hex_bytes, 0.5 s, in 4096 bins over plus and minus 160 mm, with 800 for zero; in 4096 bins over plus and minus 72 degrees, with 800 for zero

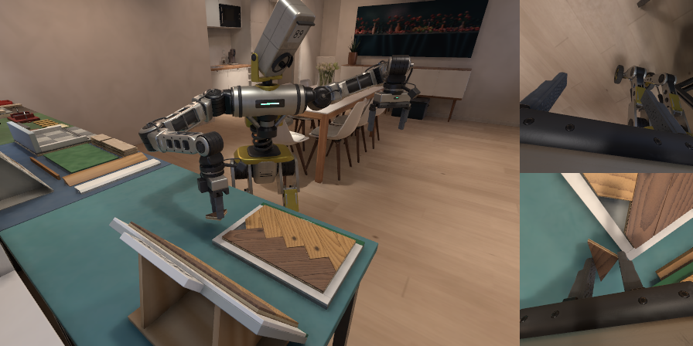R -131 455 673, 5 99 -9, 46 -10 -88, 34. L 457 280 952, 0 100 0, -99 0 -14, 110. Base. Camera 531, 0 44 90, 100 1 0

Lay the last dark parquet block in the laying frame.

A5F9868D47E5848594BD8800800800800800800000800800800
